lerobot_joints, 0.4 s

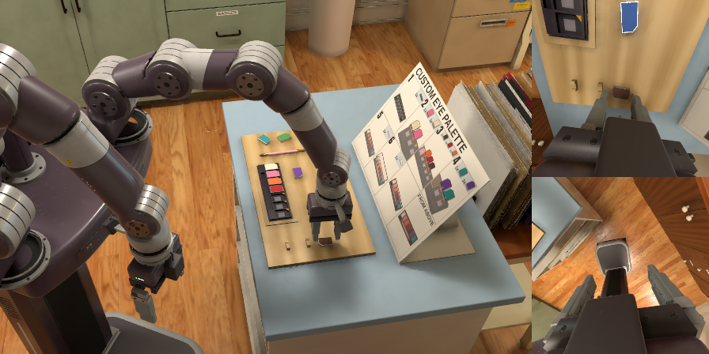R joints -12 2 22 126 0 31 12, 324 -132 246, 0 0 -100, 0 -100 0, 94. L joints 8 63 6 81 0 30 109, 527 253 52, 0 0 -100, 89 45 0, 42. Torso joints 832. Base. Camera 702 -605 1153, -25 64 -73, 93 36 0
{"right_j1.pos": -12.2, "right_j2.pos": 1.8, "right_j3.pos": 22.0, "right_j4.pos": 125.6, "right_j5.pos": 0.0, "right_j6.pos": 30.6, "right_j7.pos": 12.2, "right_grip.pos": 100, "left_j1.pos": 7.7, "left_j2.pos": 63.1, "left_j3.pos": 5.9, "left_j4.pos": 80.6, "left_j5.pos": -0.3, "left_j6.pos": 30.3, "left_j7.pos": 109.2, "left_grip.pos": 45, "t1.pos": 832.5, "forward.pos": 0.0, "left.pos": 0.0, "turn_left.pos": 0.0}

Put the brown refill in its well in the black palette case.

{"right_j1.pos": -12.2, "right_j2.pos": 1.8, "right_j3.pos": 22.0, "right_j4.pos": 125.6, "right_j5.pos": 0.0, "right_j6.pos": 30.7, "right_j7.pos": 12.2, "right_grip.pos": 100, "left_j1.pos": 7.8, "left_j2.pos": 63.8, "left_j3.pos": 6.0, "left_j4.pos": 80.1, "left_j5.pos": -0.3, "left_j6.pos": 29.9, "left_j7.pos": 108.7, "left_grip.pos": 45, "t1.pos": 832.4, "forward.pos": 0.0, "left.pos": 0.0, "turn_left.pos": 0.0}
